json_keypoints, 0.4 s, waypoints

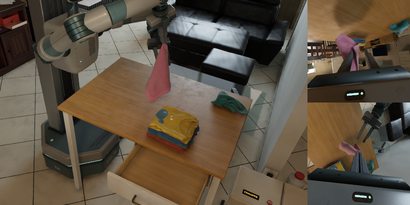R 603 -5 1142, 0 40 -92, 50 79 35, 2. L 570 120 941, 62 -67 -40, 73 68 0, 46. Base. Camera 1074 -1150 1728, -31 72 -62, 89 45 7
{"right": {"points": [602.8, -52.9, 1252.4, 597.4, -13.6, 1138.6, 608.5, 4.1, 1146.4]}, "left": {"points": [495.7, 200.6, 989.4, 594.6, 142.7, 940.9, 546.0, 97.6, 940.9]}, "base": [0.0, 0.0, 0.000]}

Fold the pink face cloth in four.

{"right": {"points": [602.7, -53.0, 1252.5, 597.8, -12.7, 1139.1, 607.8, 3.2, 1146.1]}, "left": {"points": [487.2, 162.0, 975.7, 593.4, 119.3, 926.8, 552.0, 67.7, 926.8]}, "base": [-0.1, 0.0, 0.000]}
